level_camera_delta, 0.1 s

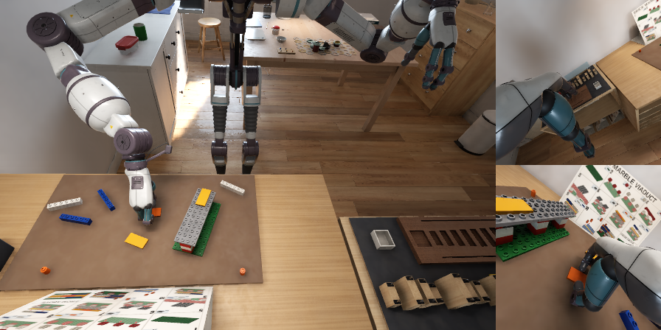R -282 737 422, 1 100 -6, 12 -6 -99, 13, tips 24 34 133, 26 81 135, 9 54 87. L 552 335 721, 0 100 0, -6 0 100, 119, tips 21 13 152, 30 -130 154, 6 -130 154. Base. Camera 748, 4 74 67, 100 -6 0

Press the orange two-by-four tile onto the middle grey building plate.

R501488500500499500497t500502499i500498499m500500499 L500500500 B500500500
